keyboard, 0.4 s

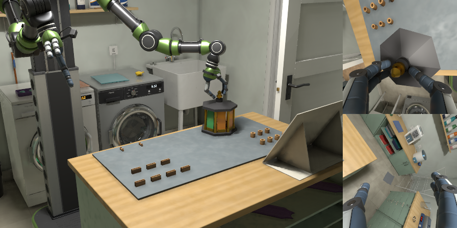R -333 225 1096, 40 59 -70, -6 -74 -67, 126, tips 0 -75 146, 12 74 147, -12 74 147. L 231 513 1809, 32 94 9, -90 33 -27, 38, tips 0 28 145, 12 -28 147, -12 -28 146. Base. Camera 1573, -1 32 95, 100 2 0

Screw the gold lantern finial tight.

L> d5 s3 q49
